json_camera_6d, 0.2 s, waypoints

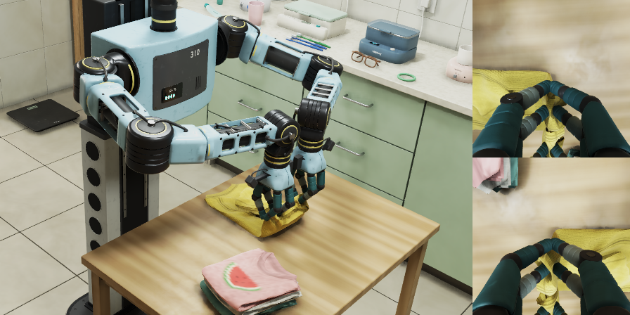R 81 128 1596, -7 87 49, -70 -39 60, 0, tips 18 -4 131, 19 5 132, -19 8 129, -19 -9 129. L 166 91 1669, -6 87 49, 70 39 -60, 0, tips 19 3 131, 19 -5 132, -19 -8 130, -19 9 130. Base. Camera 1766, 7 -87 -49
{"right": {"position": [0.081, 0.128, 1.596], "rotation": [-0.713, 0.297, -0.636, -0.698, -0.390, 0.601], "gripper": 0.000, "thumb": [0.018, -0.004, 0.131], "index": [0.019, 0.005, 0.132], "middle": [-0.019, 0.008, 0.129], "ring": [-0.019, -0.009, 0.129]}, "left": {"position": [0.166, 0.091, 1.669], "rotation": [0.712, -0.310, 0.631, 0.700, 0.389, -0.599], "gripper": 0.000, "thumb": [0.019, 0.003, 0.131], "index": [0.019, -0.005, 0.132], "middle": [-0.019, -0.008, 0.130], "ring": [-0.019, 0.009, 0.130]}, "base": [0.000, 0.000, 0.000]}

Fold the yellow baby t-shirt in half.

{"right": {"position": [0.063, 0.108, 1.606], "rotation": [-0.715, 0.306, -0.629, -0.697, -0.386, 0.604], "gripper": 0.000, "thumb": [0.018, 0.024, 0.110], "index": [0.019, -0.038, 0.093], "middle": [-0.019, -0.029, 0.100], "ring": [-0.019, 0.028, 0.100]}, "left": {"position": [0.149, 0.072, 1.680], "rotation": [0.711, -0.304, 0.634, 0.700, 0.395, -0.596], "gripper": 0.000, "thumb": [0.019, -0.025, 0.110], "index": [0.019, 0.038, 0.094], "middle": [-0.019, 0.031, 0.099], "ring": [-0.019, -0.030, 0.100]}, "base": [0.000, 0.000, 0.000]}
